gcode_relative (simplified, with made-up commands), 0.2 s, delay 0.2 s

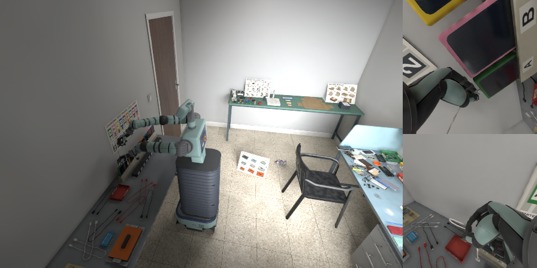R 539 280 1193, -21 69 -70, 98 19 -11, 0, tips 14 34 90, 16 45 91, 5 38 54. L 644 241 955, 4 97 -24, -100 3 -2, 0, tips 13 -31 104, 18 -44 105, 4 -45 105. Base. Camera -353 1381 2147, 18 -81 -55, -98 -21 -1

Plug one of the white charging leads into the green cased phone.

T2 G91 G1 X0.1 Y0.2 Z-3.2 A0.1 B-1.4 C0.0 S0.2
